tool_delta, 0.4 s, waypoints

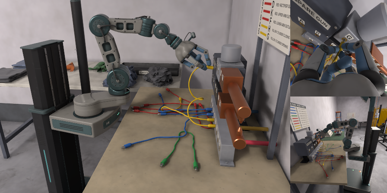R 271 324 1146, 75 63 -19, -24 0 -97, 0, tips 0 -10 158, 25 0 158, 0 9 156, 23 0 98. Base. Camera 601, -1 38 93, 100 2 0

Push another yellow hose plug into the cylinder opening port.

R499502506t500509495i498500500m500489494r500500501 B500500500
